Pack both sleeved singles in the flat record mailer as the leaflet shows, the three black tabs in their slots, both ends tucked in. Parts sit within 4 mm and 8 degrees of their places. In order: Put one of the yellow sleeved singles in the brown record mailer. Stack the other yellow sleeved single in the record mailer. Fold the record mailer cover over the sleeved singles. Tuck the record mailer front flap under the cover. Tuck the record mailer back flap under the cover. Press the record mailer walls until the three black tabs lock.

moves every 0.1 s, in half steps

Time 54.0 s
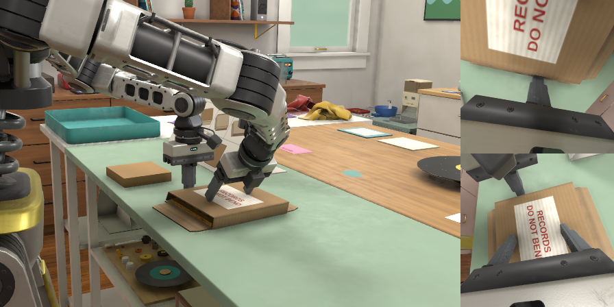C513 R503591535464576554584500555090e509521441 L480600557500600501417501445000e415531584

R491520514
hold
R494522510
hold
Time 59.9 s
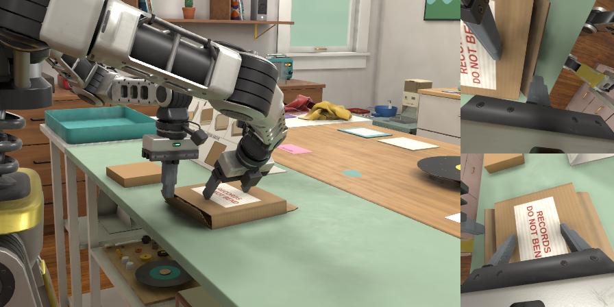C513 R501591537464575555584500555090e508522442 L471590527494600497417494445000e422538578

L529498517503500494500
L524500512
L518502509
L510498502
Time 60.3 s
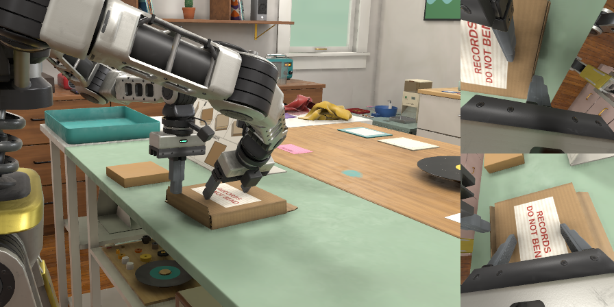C513 R501591537464575555584500555090e508522442 L475589529496600499417496445000e424537578

L504492498499500498514
L499488498501500497512
L495488498502500495520
L486496494507500487500
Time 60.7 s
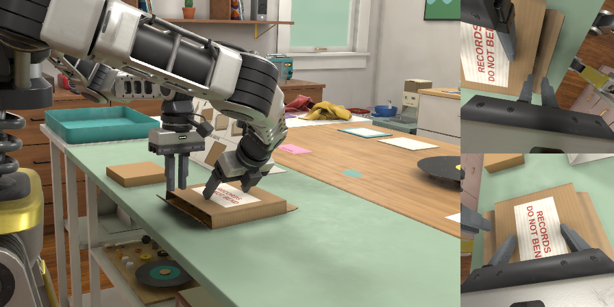C513 R501591537464575555584500555090e508522442 L475587529499600500416499445026e423536579

L479502490511500483500
L486504494509500486500
hold
hold
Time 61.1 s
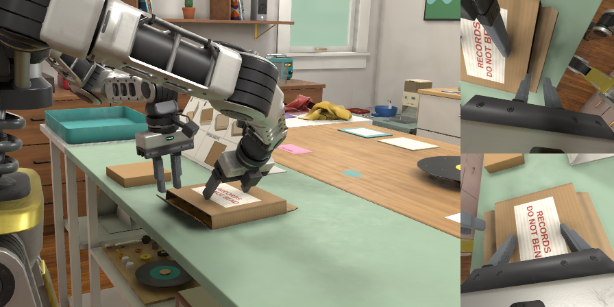C513 R501591537464575555584500555090e508522442 L472587527508600505417510445026e421537579

hold
L503522501504500495500
L504542503508500489500
L504546503506500490500
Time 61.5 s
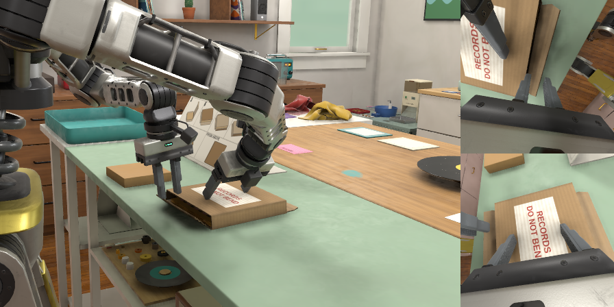C513 R501591537464575555584500555090e508522442 L472591527512599508417514446026e419539578

L505534504503500494493
L509520504
L513508507500500500494
L514498509
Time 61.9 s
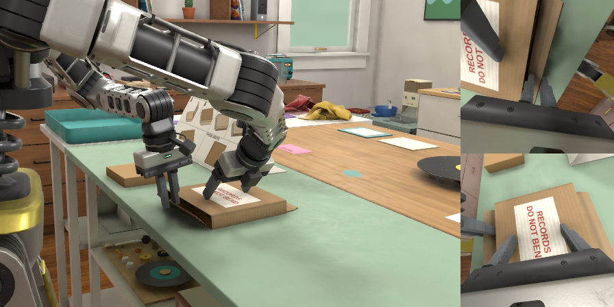C513 R501591537464575555584500555090e508522442 L473596528514599510418517446013e419540578

L514494509499500498495
L511494508
L507494505500500500500
L507492505500500500495
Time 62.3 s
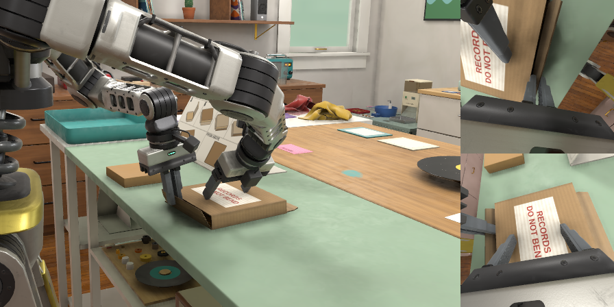C513 R501591537464575555584500555090e508522442 L475594529515598510418518446007e419539578

L509492504500500500500
L505494502
hold
hold
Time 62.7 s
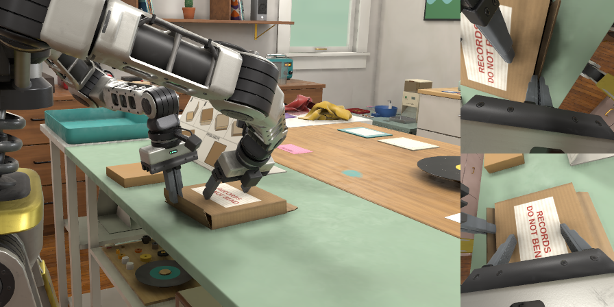C513 R501591537464575555584500555090e508522442 L475594529514598510418518446002e420539578

L499498498493500513500
L495502496483500524500
L492506493479500533500
L491510491477500534500
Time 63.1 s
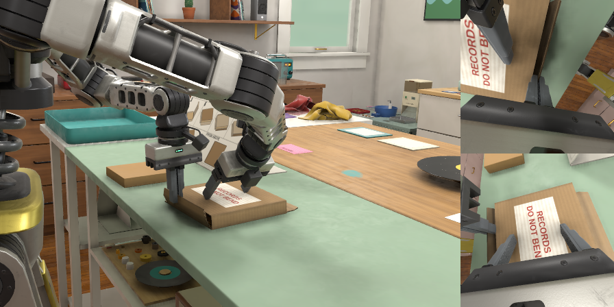C513 R501591537464575555584500555090e508522442 L475594529502600501417502445002e422538578

L491512491477500534500
L492514493477500534500
L495514494477500534500
L495514496479500533500
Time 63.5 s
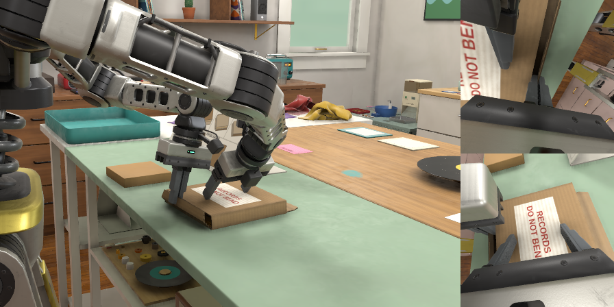C513 R501591537464575555584500555090e508522442 L474595529478597486420474446002e426539576

L496516497479500533500
L498514496482500530514
L502506499492500511506
L503500501503500494512
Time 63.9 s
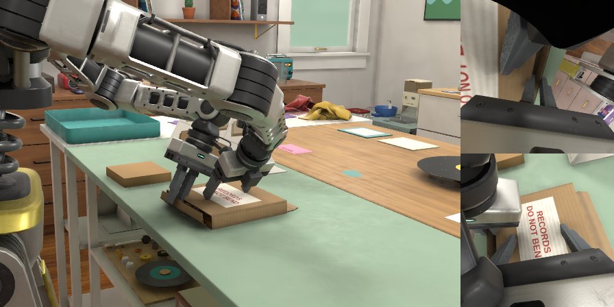C513 R502591537464575555584500555090e508522442 L473595527462589475426454451014e430540573

L505498506
L502492504502500499500
L505482504497500506500
L505474504494500510495
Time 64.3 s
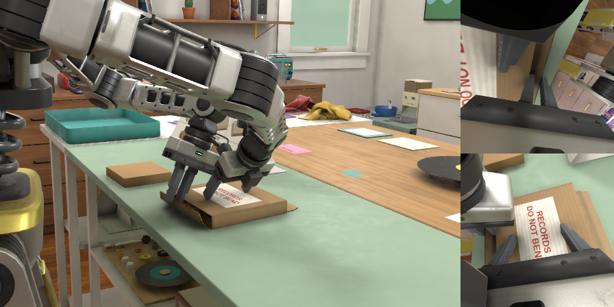C513 R502591537464575555584500555090e508522442 L474593527464590476425456450014e430539574

L492478497
R495532498 L478486489499500503494e492492511
L476496488499500503500
L484500490497500504500
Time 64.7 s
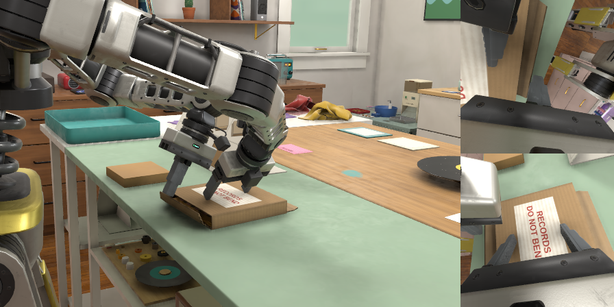C513 R502591537464575555584500555090e508522442 L470589526461588474426453451000e429538576

L491504496
hold
hold
hold
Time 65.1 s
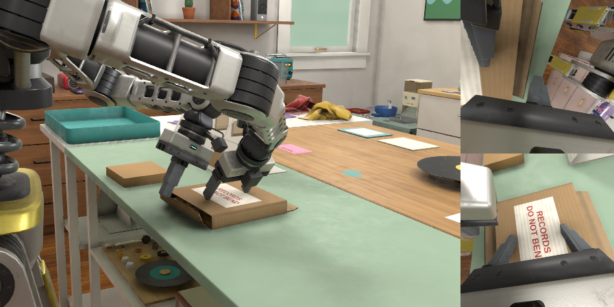C513 R502591537464575555584500555090e508522442 L469589525460588474427452451000e429538576

R495532496 L503508505499500503500
L506516508497502504500
L512514510
L518510513
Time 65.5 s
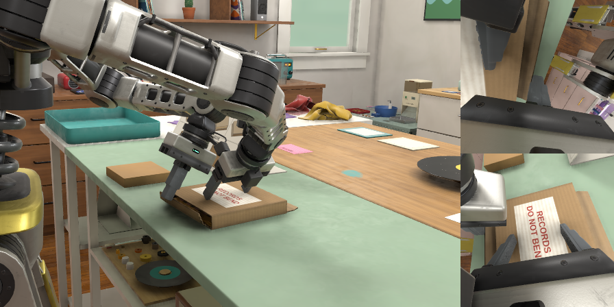C513 R502591537464575555584500555090e508522441 L470592526458587473427450453000e429539575

L522508516
L523510515501498497500
L520516512506498490500
L513520507514500479500
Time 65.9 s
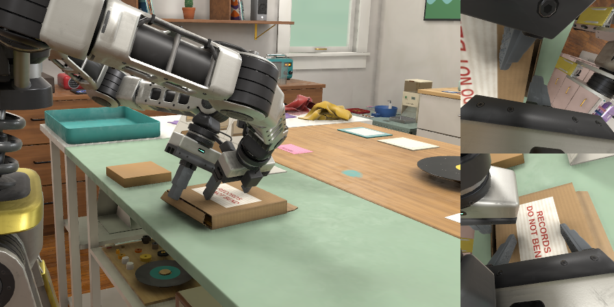C513 R502591537464575555584500555090e508522442 L473592528462589475426454451000e431538574

L507522505519500472500
L506522503520500469500
L510516506518500470500
L513512507516500474500
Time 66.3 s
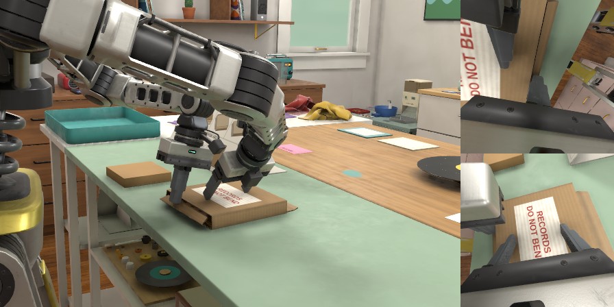C513 R502591537464575555584500555090e508522441 L474595529481597488419478446000e427538577

L514508509516500474500
L514506509514500475500
L505498504510500481500
L496490500507498487500
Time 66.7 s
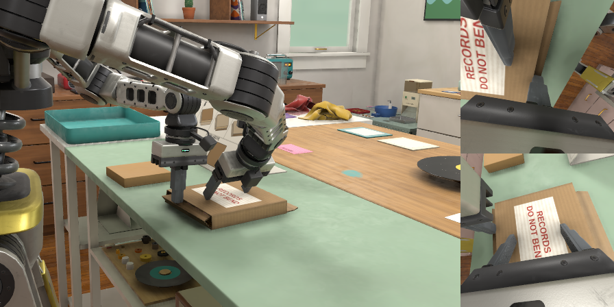C513 R502591537464575555584500555090e508522441 L475594529495600497417494445000e424537578

L486492494507500492500
L480500488505500493500
L483508489
L487514493
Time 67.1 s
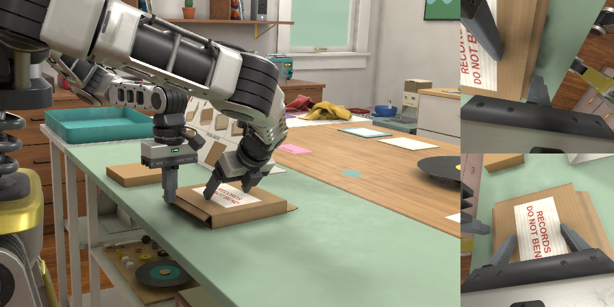C513 R502591537464575555584500555090e508522441 L472594527500600501417501445000e421538579

L494520497
L500522500
L512514505
L518504509
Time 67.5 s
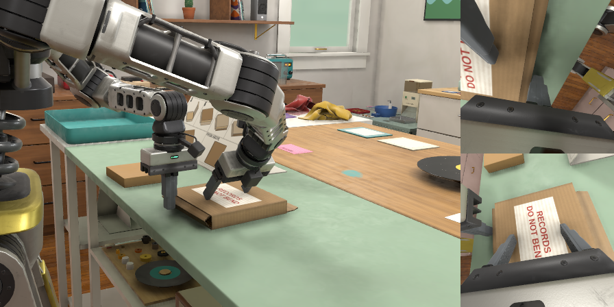C513 R502591537464575555584500555090e508522441 L472597527500600500417500445000e421539578

L522496511503500494500
L523494513508500489500
L525494514510500484500
R495532494 L523498513510500484500
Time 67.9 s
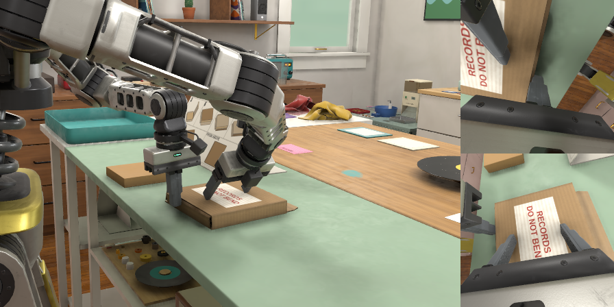C513 R502591537464575555584500555090e508522441 L475596529507600506417509445000e421539578

L519500510510500484500
L516496510509500486500
L505484504
L501470502
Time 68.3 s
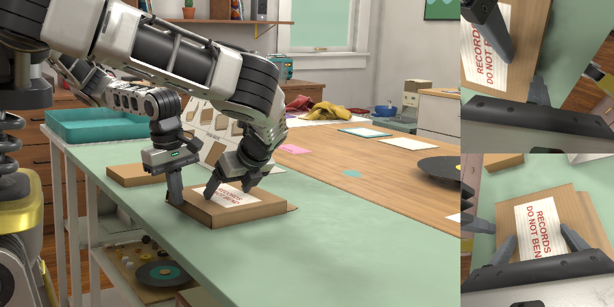C513 R502591537464575555584500555090e508522441 L476594530513599510418517446000e421539578

L524462517499500498500
L555462537498500501500
L580482553
L592502560497500504500
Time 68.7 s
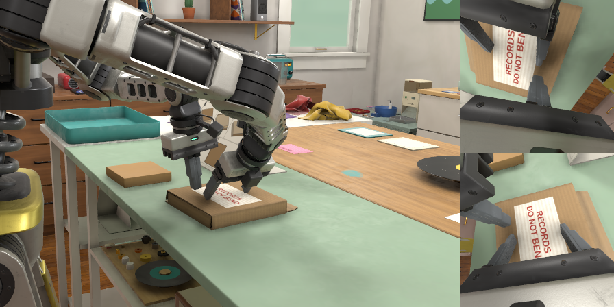C513 R502591537464575555584500555090e508522441 L488588538513599509418516446000e425535579

L596506563
L595502561499500503500
L597500565499500503500
L600502567496500502500
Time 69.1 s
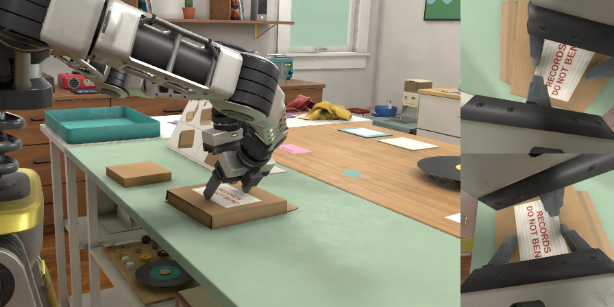C513 R502591537464575555584500555090e508522441 L508589551510599507417512445000e435533576

L594506564
L584510558498500501500
L573516550
L564524541
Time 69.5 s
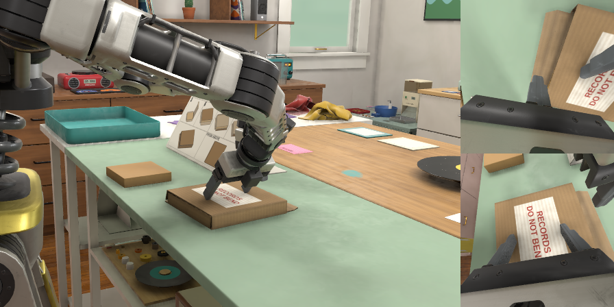C513 R502591537464575555584500555090e508522441 L525591562509599506417510445000e448530570

L547528530
L531526520
L515516512
L506508503
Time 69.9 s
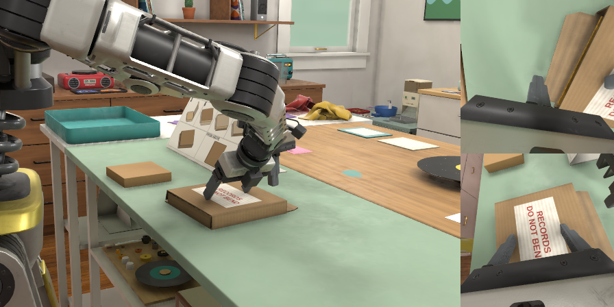C513 R502591537464575555584500555090e508522441 L530595566509599506417511445000e454529564

hold
hold
L501502502501500502500
hold
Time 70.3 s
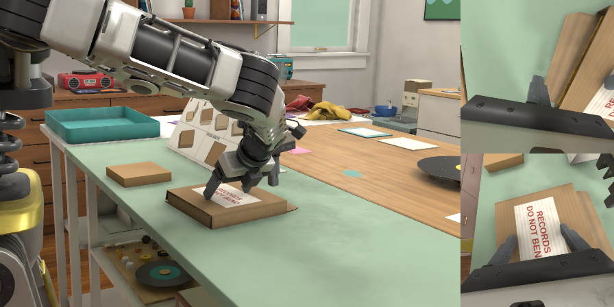C513 R502591537464575555584500555090e508522441 L530595566509599507417511445000e454529564

L503508501
L499520498
L496530497
L496532500
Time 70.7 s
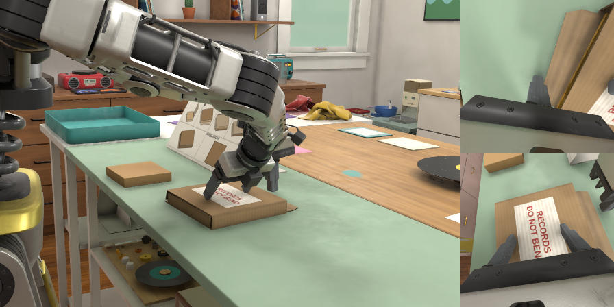C513 R502591537464575555584500555090e508522441 L530599565509599507417511445000e454530563

L496524500
L494512497
L490506494
L487506493498500501500
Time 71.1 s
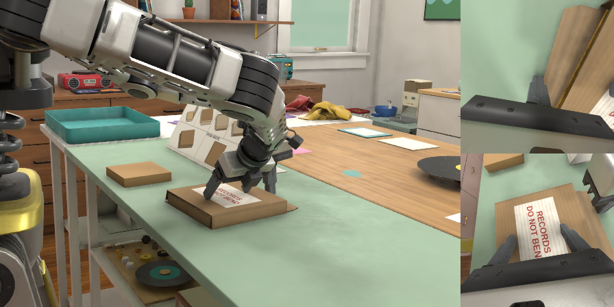C513 R502591537464575555584500555090e508522441 L528600564509599507417512445000e453531563

L488502495
L488494495
L487488493
L491486491
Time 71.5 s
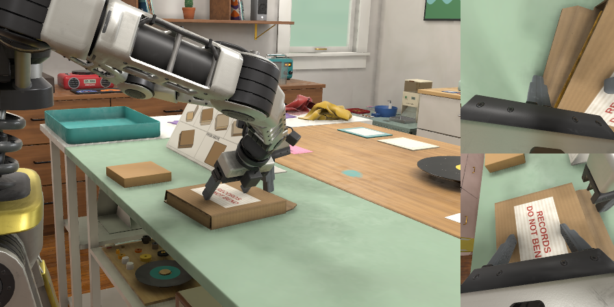C513 R501591537463575555583500555090e508522441 L527598564510599507417513445000e451532565

R500532496 L490484489e498490510
L490480489497500506500e498488510
L487480489495500507500e498490510
L485482488495502507500
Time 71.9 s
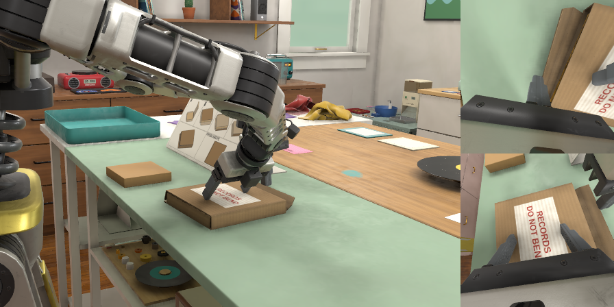C513 R501591536463575555583500555090e508522441 L526593563508599506417510445000e450530567

L481484485495502507500
L478486484495500507500
L478492484495500507500
L478498484495500507500
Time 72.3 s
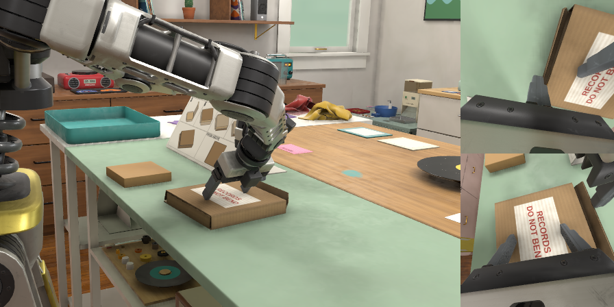C513 R501591536463575555583500555090e508522441 L522590560505600504417506445000e448529570

L481502485
L486504489
L495504494
L503496501
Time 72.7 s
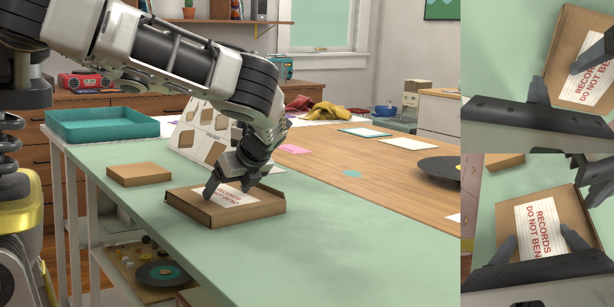C513 R501591536463575555583500555090e508522441 L519590559504600503417505444000e447529571

L506490503496500502514
L506486503497500504512
L513492507494500510526
L523502513489500517500
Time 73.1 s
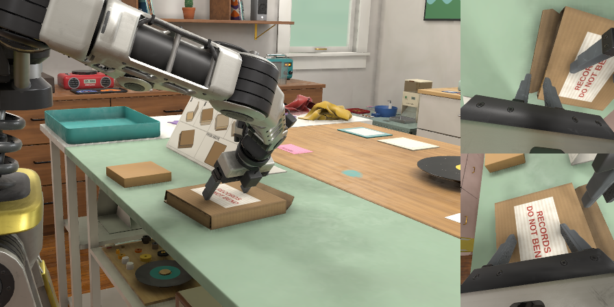C513 R501591536463575555583500555090e508522441 L521587560499600500417499444026e449528569

L523504513488500515500
hold
L502502504499500503500
hold
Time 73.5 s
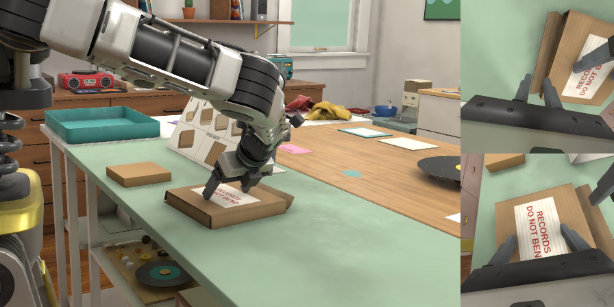C513 R501591536463575555583500555090e508522441 L523587561493600496417492445026e455526565

hold
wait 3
L504504503
hold
L503504501
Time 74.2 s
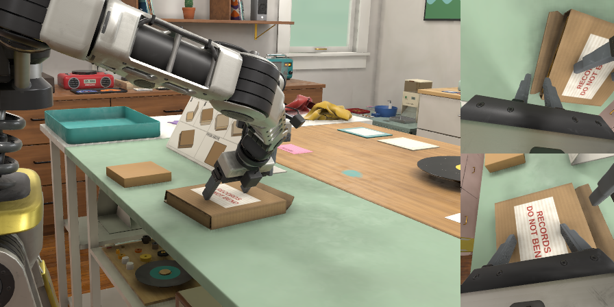C513 R501591536463575555583500555090e508522441 L523587561493600496417492445026e456526565

hold
hold
hold
L499522503495500507500
L496538502491500514500
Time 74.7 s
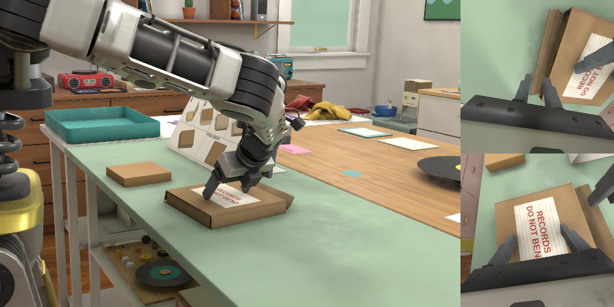C513 R501591536463575555583500555090e508522441 L523590561490599494418488445026e456526564

L498542501492500511500
L498534501497500506493
L493522499
L491510496498500501494
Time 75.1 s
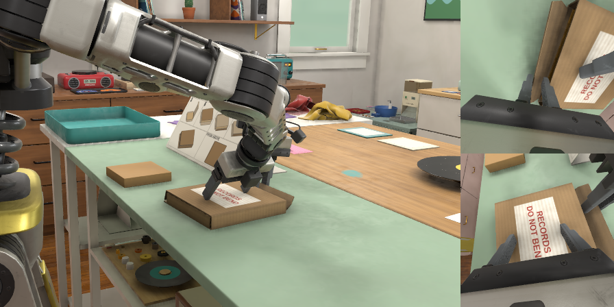C513 R501591536463575555583500555090e508522441 L522595561486599491418484445013e460527559

L491500496
L491498496498500501495
L494498497
L497496499
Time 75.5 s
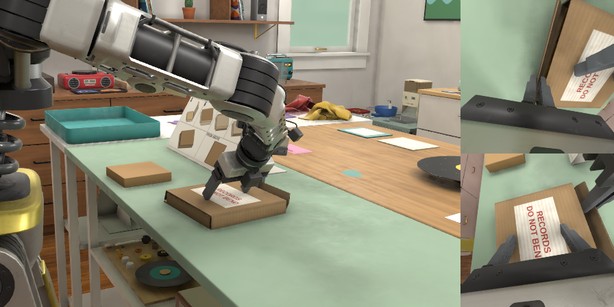C513 R501591536463575555583500555090e508522441 L520595559486599491418483445007e457528561

L497494499500500500495
L496492497
hold
hold
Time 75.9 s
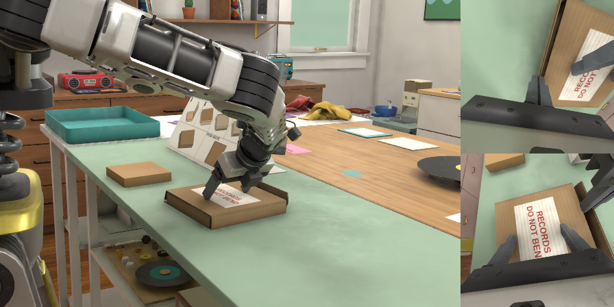C513 R501591536463575555583500555090e508522441 L519594559486599491418483445002e456528563

hold
L507498505508500489500
L514502509517500476500
L514506511522500468500
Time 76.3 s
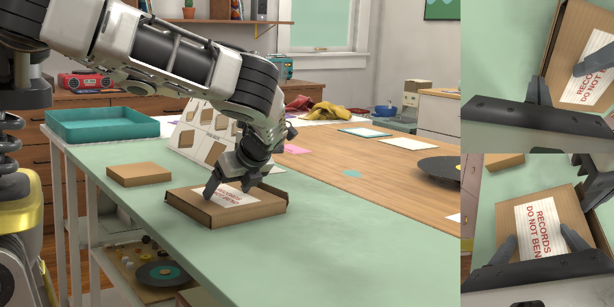C513 R501591537464575555583500555090e508522441 L519594559496600498417495444002e452530566

L514508509523500466500
L511510508523500466500
L508510507524500467500
L505512506522500468500e462508522
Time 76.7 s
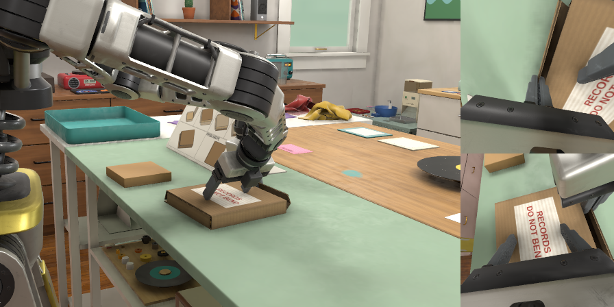C513 R501591537464575555583500555090e508522441 L520595560519597513419523446002e442533572

L505512504522500468500
L503514505522500468500
L502512504519500472514
L499506503506500490506
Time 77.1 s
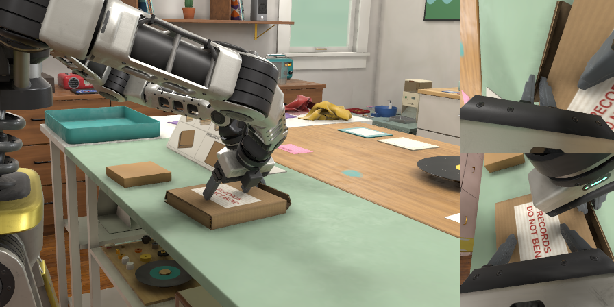C513 R501591536464575555583500555090e508522441 L522595560539588527427548451015e435535575

L492506497494500510503
L491504496
L500500500497500504500
L500492500503500496500
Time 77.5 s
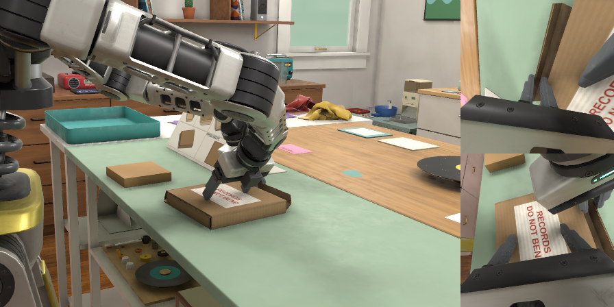C513 R501591536463575555583500555090e508522441 L521593560536590525425544450014e436534575

L500482500505500493494
R498532496 L506482508503500494500
L517486516501500497491
L524494519502500499500
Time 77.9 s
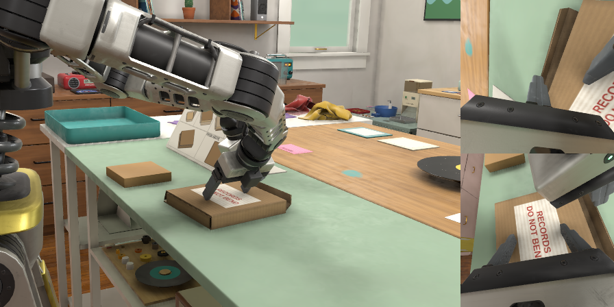C513 R501591536463575555583500555090e508522441 L523589562540588527427548451000e435533576

L522502516502500499500
L514506509
hold
hold
hold
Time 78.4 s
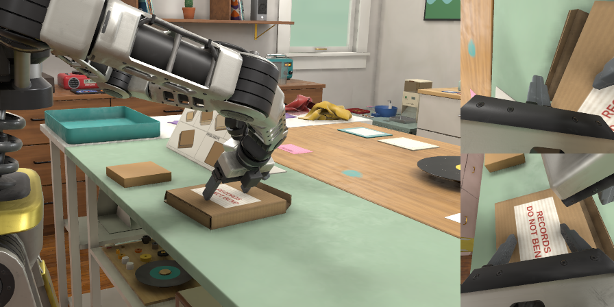C513 R501591536463575555583500555090e508522441 L525589563540587528427548451000e437533575

L503514501501500497500
L503522501503500496500
L495520496
L489512492
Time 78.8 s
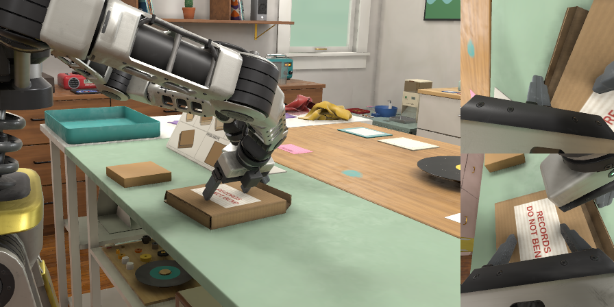C513 R501591536463575555583500555090e508522441 L525592563541586529428550452000e436534575

L481508490
L478512489497500504500
L484518490492500511500
L489524497486500521500
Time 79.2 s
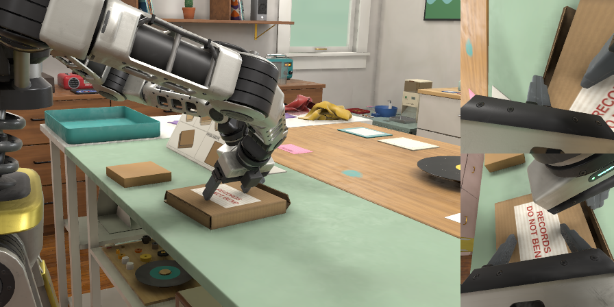C513 R501591536463575555583500555090e508522441 L522592561540587528428549451000e435534575

L493528499482500530500
L495530498477500534500
L488528495479500533500
L481524490480500531500
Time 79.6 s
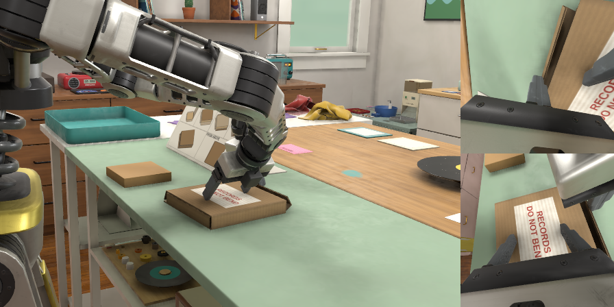C513 R501591536463575555583500555090e508522441 L522594561525595517421530446000e441533573

L477520485482500530500
L479516486483500527500
L491506496486500521500
L500496500489502517500
